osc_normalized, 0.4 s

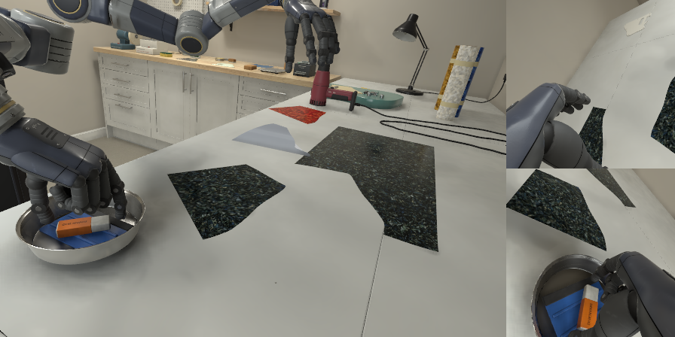R 556 -151 42, -4 8 -100, 77 64 2, 49, tips 15 4 124, 15 92 125, 6 44 73, -10 41 62, -21 39 59. L 690 259 231, 18 -18 -97, -69 68 -26, 96, tips 15 12 123, 21 -106 124, 4 -106 125, -13 -107 122, -28 -104 102. Camera 897 -363 282, -39 83 -41, 88 46 9

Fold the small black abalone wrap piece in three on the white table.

[-0.001, -0.001, 0.243, 0.000, 0.000, 0.000, -0.01, 0.000, 0.000, 0.000, 0.000, 0.000, 0.000, 0.000, 0.000, 0.000, 0.000, 0.000, 0.014, 0.000, 0.000, 0.000, 0.000, 0.000, 0.000, 0.000, 0.000, 0.000, -1.00, 0.000, 0.000, 0.000, 0.000, 0.000, 0.000, 0.000, 0.000, 0.000, 0.000, 0.000, 0.000, 0.000, 0.000, 0.000]
